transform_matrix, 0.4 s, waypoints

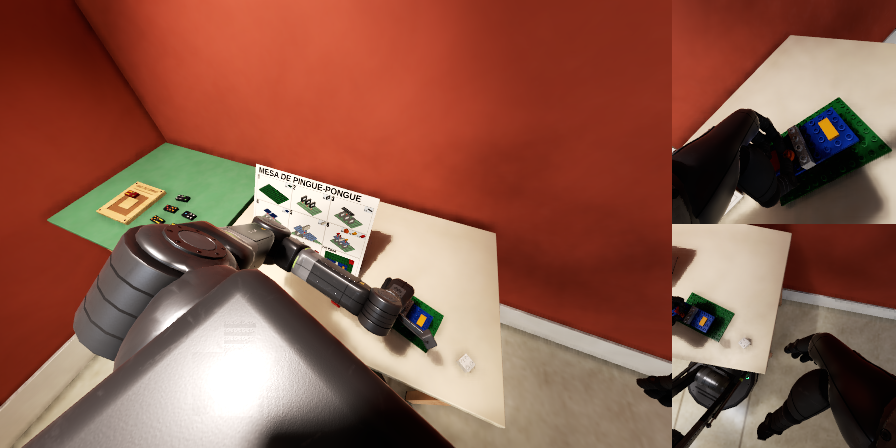R 332 -330 319, -57 29 -77, 81 8 -57, 96, tips 15 -12 123, 21 106 124, 4 106 125, -13 107 122, -28 104 102. L 321 45 74, 3 -6 -100, -100 -3 -3, 3, tips 19 -34 106, 18 -58 109, 7 -45 63, -10 -43 56, -22 -42 51. Base. Head 40 52. Camera 48 46 724, 47 40 -79, 64 -77 0
right matrix: 0.110 0.815 -0.569 0.332 0.953 0.076 0.294 -0.330 0.283 -0.575 -0.768 0.319; gripper: 0.096; thumb: 0.015 -0.012 0.123; index: 0.021 0.106 0.124; middle: 0.004 0.106 0.125; ring: -0.013 0.107 0.122; little: -0.028 0.104 0.102
left matrix: 0.025 -0.999 0.033 0.321 -0.998 -0.027 -0.061 0.045 0.062 -0.031 -0.998 0.074; gripper: 0.003; thumb: 0.019 -0.034 0.106; index: 0.018 -0.058 0.109; middle: 0.007 -0.045 0.063; ring: -0.010 -0.043 0.056; little: -0.022 -0.042 0.051
base: 0.000 0.000 0.000
head: 0.697 0.908

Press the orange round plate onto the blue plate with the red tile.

right matrix: 0.108 0.818 -0.565 0.332 0.953 0.078 0.294 -0.330 0.284 -0.570 -0.771 0.320
left matrix: 0.025 -0.999 0.031 0.324 -0.998 -0.027 -0.060 0.045 0.061 -0.030 -0.998 0.068; gripper: 0.000; thumb: 0.020 -0.039 0.103; index: 0.019 -0.053 0.106; little: -0.021 -0.042 0.051
